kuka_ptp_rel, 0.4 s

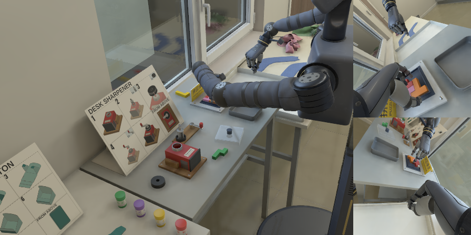R joints 84 91 -104 97 123 -48 -64, 428 -452 923, 0 0 -100, 62 78 0, 0, tips 13 42 124, 17 50 125, 7 45 63, -10 43 56, -22 42 51. L joints 71 -9 -82 44 100 -59 -55, 545 -188 898, 0 -1 -100, 14 99 -2, 38, tips 15 -10 125, 15 -83 126, 6 -44 73, -10 -41 65, -22 -40 58. Torso joints 730. Base. Camera -20 1270 1832, 40 -73 -55, -90 -43 -8

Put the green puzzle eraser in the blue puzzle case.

L: PTP_REL {A1 1.80, A2 0.49, A3 0.25, A4 2.08, A5 -0.63, A6 -1.26, A7 2.67}
L: SET_little({little_x 0.6, little_y -0.1, little_z 1.3})
